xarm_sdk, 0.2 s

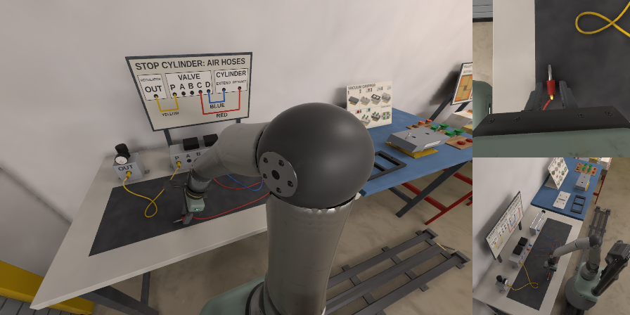R 369 198 870, -3 42 -91, 100 6 0, 31. Base. Head -18 39. Camera 14 123 1397, 74 -25 -63, -32 -95 0
arm.set_servo_cartesian([368.9, 197.9, 869.7, -179.9, -24.9, 93.6])
arm.set_gripper_position(237)
base.move(0.0, 0.0, 0.0)
head.move(-18.5, 39.0)

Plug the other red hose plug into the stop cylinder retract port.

arm.set_servo_cartesian([369.0, 198.2, 865.7, -179.9, -24.9, 93.6])
base.move(0.0, -0.1, 0.0)
head.move(-18.4, 39.0)
